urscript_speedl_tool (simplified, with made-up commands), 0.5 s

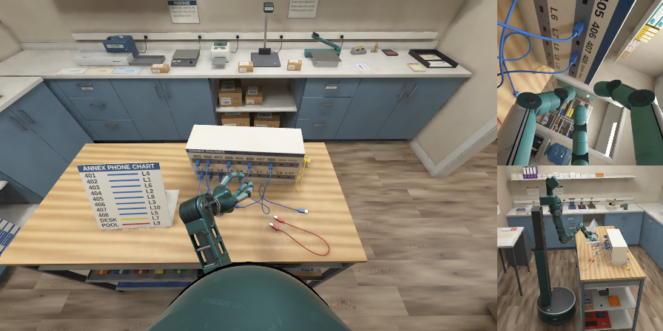R -13 595 403, 65 22 73, 26 -96 5, 27, tips 0 -16 153, 25 14 153, -17 10 153. Base. Head 0 50. Camera 810, 0 77 64, 100 0 0

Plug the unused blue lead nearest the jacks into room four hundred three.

speedl(in_tool([-0.001, 0.000, -0.001, 0.00, 0.00, 0.00]), a=5)
rq_move(209)
set_thumb([0.000, 0.000, 0.000])
set_index([0.000, 0.000, 0.000])
set_middle([0.000, 0.000, 0.000])
set_base([-0.001, 0.000, -0.007])
set_head([0.00, 0.00])
